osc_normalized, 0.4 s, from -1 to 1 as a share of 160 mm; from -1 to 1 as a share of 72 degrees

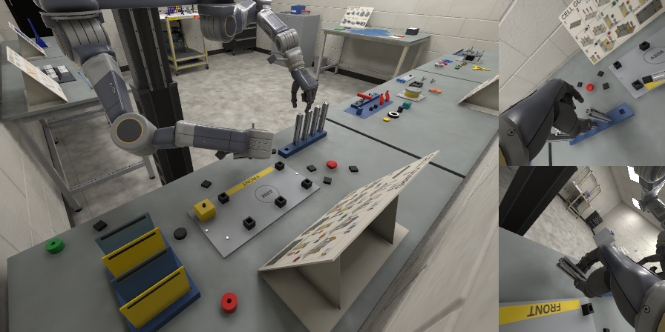R 366 116 97, -24 31 -92, -86 38 35, 13, tips 15 33 124, 23 61 125, 8 62 125, -10 41 57, -22 41 51. L 365 374 194, 0 0 -100, -100 -1 0, 25, tips 15 -19 124, 15 -75 126, 7 -44 74, -10 -40 66, -21 -39 59. Base. Camera 875 -306 568, -60 50 -63, 64 77 0

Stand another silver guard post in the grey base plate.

[0.191, -0.033, 0.143, 0.005, 0.295, -0.287, 1.00, 0.000, 0.000, 0.000, 0.000, 0.000, 0.000, 0.000, 0.000, 0.000, 0.002, 0.011, -0.005, 0.000, 0.000, 0.000, 0.000, 0.000, 0.000, 0.000, 0.000, 0.000, 0.48, 0.000, 0.000, 0.000, 0.000, 0.000, 0.000, 0.000, 0.000, 0.000, 0.000, 0.000, 0.000, 0.000, 0.000, 0.000, 0.000, 0.000, 0.000]
